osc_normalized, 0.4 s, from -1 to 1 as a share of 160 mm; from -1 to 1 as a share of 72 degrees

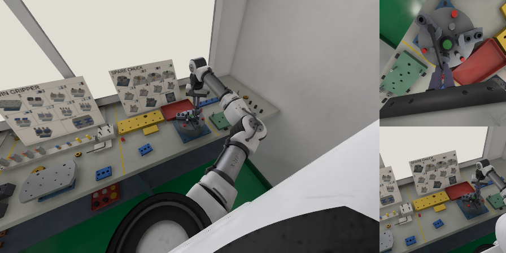R 749 -321 1003, 0 0 -100, 56 83 0, 7. Base. Head -26 49. Camera 241 -34 1475, 60 -29 -75, -44 -90 0

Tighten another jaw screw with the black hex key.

[0.001, -0.001, -0.025, -0.001, 0.000, -0.060, 1.00, 0.000, 0.000, 0.000, 0.000, 0.000]
